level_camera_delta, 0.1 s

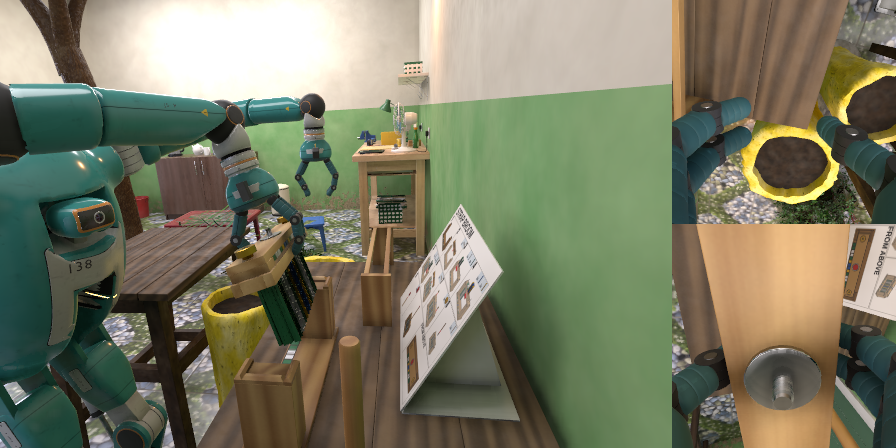R -116 230 641, 30 95 -11, 95 -31 -2, 53, tips 0 -36 145, 12 34 146, -12 34 146. L -64 221 1125, 0 100 0, -100 0 -2, 46, tips 0 32 145, 12 -31 146, -12 -31 146. Base. Camera 504, -2 28 96, 100 6 0

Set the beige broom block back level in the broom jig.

R505499503504504511485t500538486i500471492m500470491 L500500500500500500501t500500500i500499500m500500500
